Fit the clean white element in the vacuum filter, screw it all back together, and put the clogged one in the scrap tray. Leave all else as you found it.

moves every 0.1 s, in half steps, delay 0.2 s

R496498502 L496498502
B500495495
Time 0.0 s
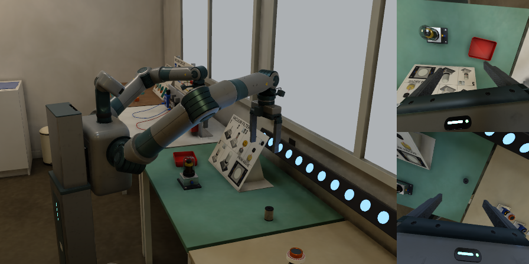C518 R561640629500600500551500414128e497582573 L497658763500600500449500586128e423604804

B499484481
L500498496 B497469464
B495455449
R503504483 B494447440
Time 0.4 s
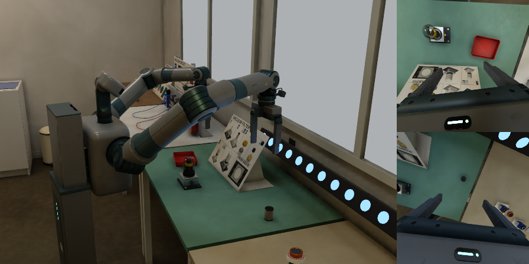C518 R561639610500600499544499410128e495582561 L507658749500600499455501590128e434604796

B493445437
B494449441
B495458451
B497471466
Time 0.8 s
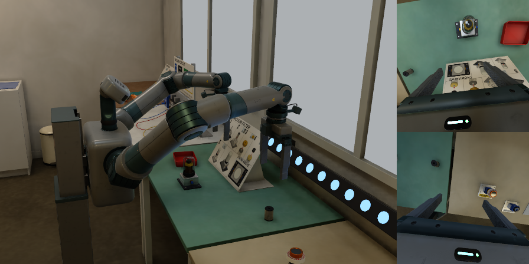C518 R559641560500600501529501404128e483582522 L528658706499600501470499596128e465604764

B498487484
hold
hold
hold
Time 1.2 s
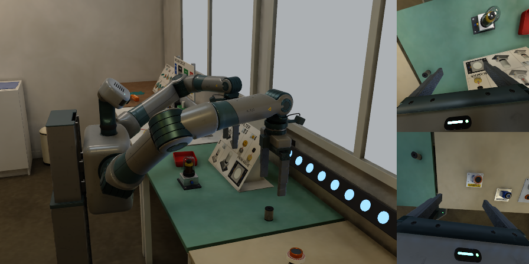C518 R555640544500600501523501403128e477581509 L533658691500600500476499597128e474604752

hold
hold
hold
hold
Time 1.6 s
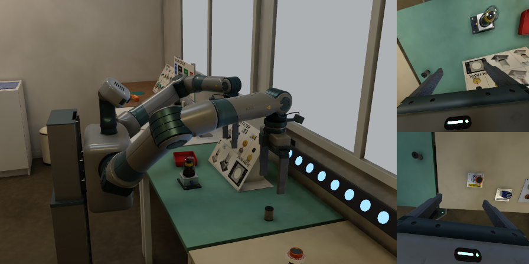C518 R555640544500600500523500403128e477582509 L533658691500600500477500597128e474604752

hold
hold
R497498499
hold
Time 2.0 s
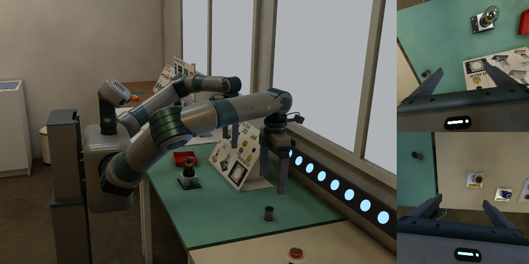C518 R555640544500600500524500403128e477582509 L533658692500600500476500597128e474604752

hold
hold
L478500513500506500500
L456504524500512500500
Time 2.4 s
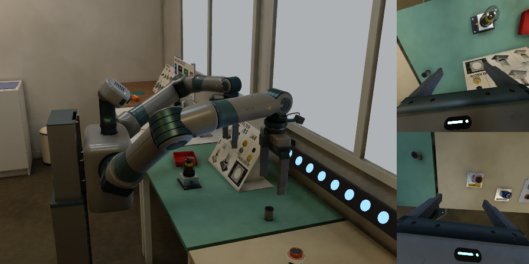C518 R555640544500600500523500403128e477582509 L533658691500600500476500597128e474604752

L426508539500522500500
L400512551500528500460
L385518561500534500460e426522585
L378524565500536500479e420526586
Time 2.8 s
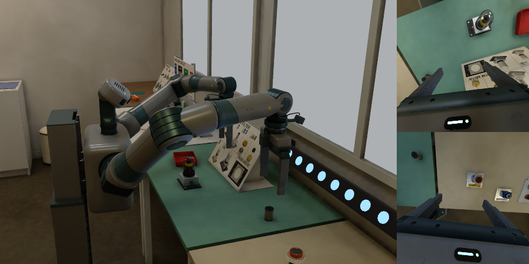C518 R555640544500600500524500403128e477582509 L524659696500600500486500599107e468605760

L376530566498536501500e414532587
L375538564499536503500
L379548562499536503500
L384562559501536502500
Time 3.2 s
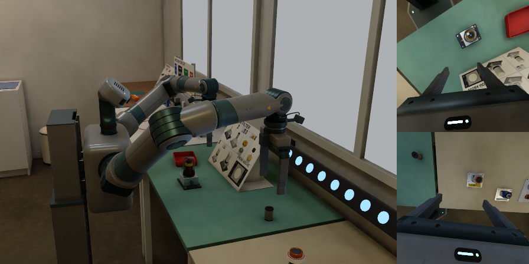C518 R555640544500600500523500403128e477582509 L505664706501600500505500600088e454610774

L400580551501536502500
L420600542501536502500e441566552
L448618526501536502500e465568537
L470626512499536503500
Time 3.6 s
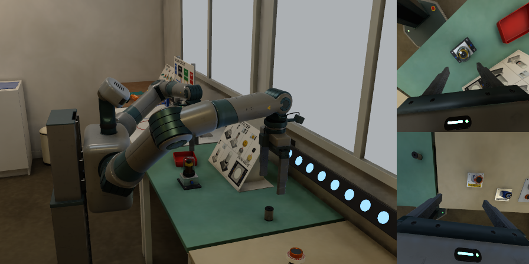C518 R555640544500600500523500403128e477582509 L488676714501600500525500597086e442620785

L487616504499536503500
L494598501500536500500
L497576499500530500500
L497558499500524500500
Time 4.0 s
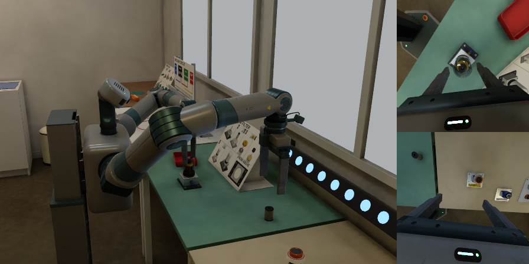C518 R555640544500600500523500403128e477582509 L485694716500600500544500590086e441630788

L497536499500516500500
hold
hold
hold
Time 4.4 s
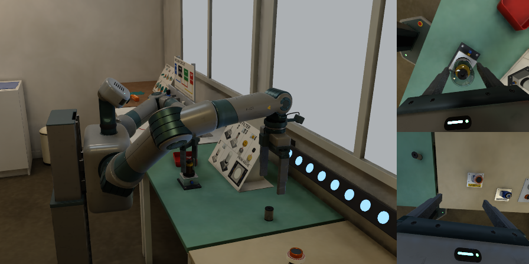C518 R555640544500600500524500403128e477582509 L485702716499600500553500585086e441635789

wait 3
L498498501
hold
hold
L496498502
L496500502500500500460
L496500500500500500460
L497500499500500500460
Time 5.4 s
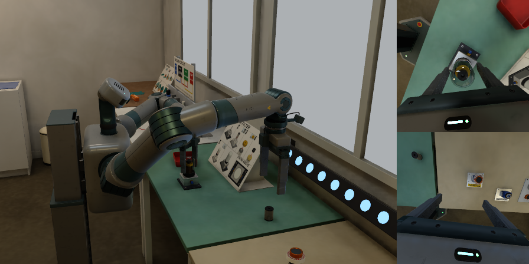C518 R555640544500600500523500403128e477582509 L485702716500600500554500584084e441635789

L498500501500500500460
L498500501500492500490
L498498501500456500490e501490497
L498498501500414500490
L498498501500380500500
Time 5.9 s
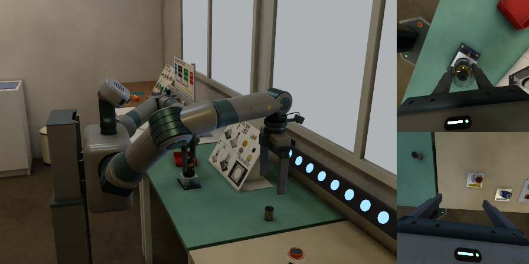C518 R555640544500600500523500403128e477582509 L485702716500600500552500585057e441635789

L498496501500362500500e497486499
L498496501500358500500
L498496501500356500500
L498494501502358499500e498486501
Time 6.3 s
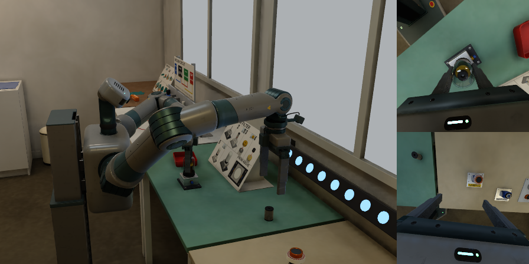C518 R555640544500600500523500403128e477582509 L485702716499600500492500600057e441633789

L499494503502356499500
L499494503502358499500e499482498
L499492503500356500500
L497492504500356500500
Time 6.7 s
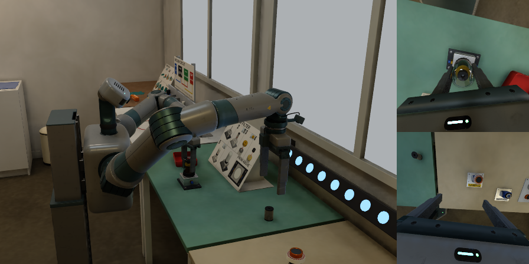C518 R555640544500600500523500403128e477582509 L485702716500600500424500565057e440631788

L497492504500356500500e498486496
L497492504500358500500e499480494
L497490504500358500500
L497490504500358500500
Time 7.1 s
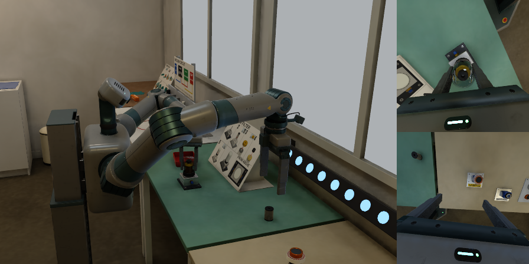C518 R555640544500600500523500403128e477582509 L485702716500600499400500492057e440629788

L496490502500356500500e500484496
L495490503500356500500e498484496
L495490503500356500500e499480494
L495490503500358500500e498482496
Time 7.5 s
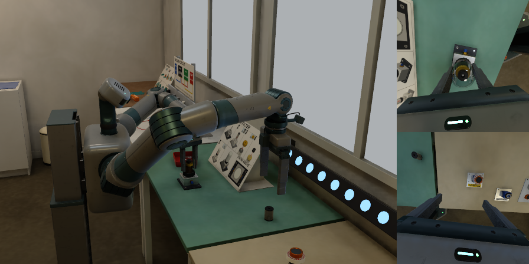C518 R555640544500600500523500403128e477582509 L485702716500600500435500424057e440627788

L495490503500358500500e498482496
L495490503500358500500e498482496
L495490503500356500500e496482497
L494490501500356500500e498482496
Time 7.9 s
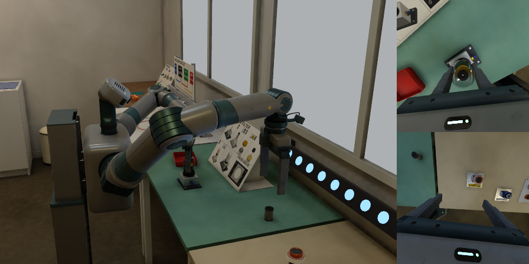C518 R555640544500600500524500403128e477582509 L485702716500600500517500402057e439624787

L496490500500356500500e498482496
L496490500500356500500e500484496
L496490500500358500500e498484496
L496490500500358500500e498482496
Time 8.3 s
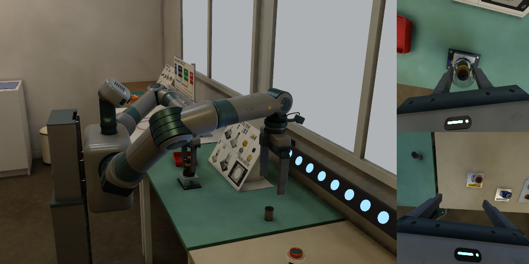C518 R555640544500600500523500403128e477582509 L485702716500600500576500435057e439622787

L496490500500364500500e498482496
L496490500500400500500
hold
L497490499500476500500
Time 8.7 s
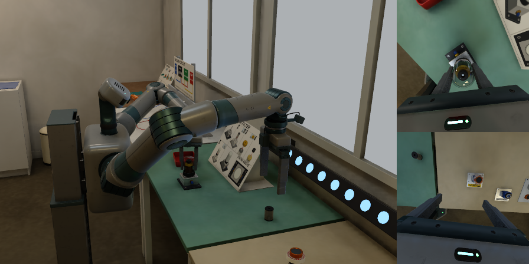C518 R555640544500600500524500403128e477582509 L485702716500600500600500506057e439620786

hold
hold
hold
L497490499500502500512
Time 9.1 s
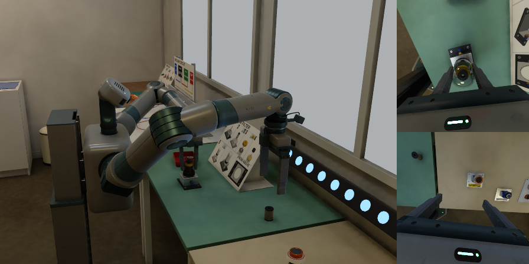C518 R555640544500600500524500403128e477582509 L485702716500600500597500523057e439619786

L497490499500508500500
L496494500500544500500
L498500501500584500500
L498502501500618500500e502514504
